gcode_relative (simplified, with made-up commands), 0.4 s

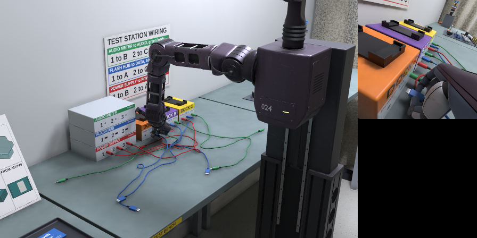R -48 -628 866, -3 -40 -91, -100 -3 4, 2, tips 14 29 91, 15 48 94, 6 38 53, -9 36 47, -19 35 42. Base. Camera 1269 555 1642, -72 -58 -37, -63 78 1

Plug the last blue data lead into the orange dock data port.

G91 G1 X-1.7 Y13.5 Z0.7 A-0.1 B-0.1 C0.8 S0.1
M100 (thumb) -0.6 -6.7 4.3
M100 (index) -1.6 7.2 5.5
M100 (middle) 0.0 -1.0 1.1
M100 (little) 0.8 0.0 1.1
M100 (base) 0.0 0.3 0.0
